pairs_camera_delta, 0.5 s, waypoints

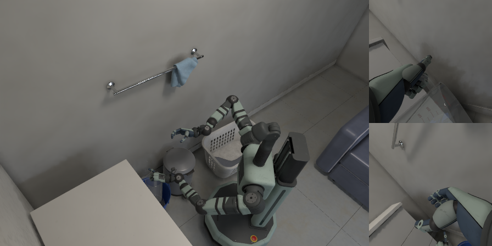R -45 93 1722, -60 58 -55, -80 -49 35, 55, tips 13 6 104, 18 73 105, 4 74 105, -10 74 102. L -232 370 1882, -76 37 53, 65 46 61, 0, tips 55 -80 67, 19 -34 51, 4 -38 49, -10 -36 43. Camera 2191, 8 -66 -75

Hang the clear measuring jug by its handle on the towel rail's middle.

R: position x=+0 y=+0 z=+0 rotation rx=+0.1 ry=+0.0 rz=+0.0 grip=+1 thumb thumb_x=+0 thumb_y=+0 thumb_z=+0 index index_x=+0 index_y=+0 index_z=+0 middle middle_x=+0 middle_y=+1 middle_z=+1 ring ring_x=+0 ring_y=+0 ring_z=+0 | L: position x=+13 y=+1 z=-63 rotation rx=+19.4 ry=-1.6 rz=+3.8 thumb thumb_x=-1 thumb_y=+0 thumb_z=+0 index index_x=+1 index_y=-1 index_z=-2 middle middle_x=+0 middle_y=-1 middle_z=-2 ring ring_x=+0 ring_y=-1 ring_z=-2
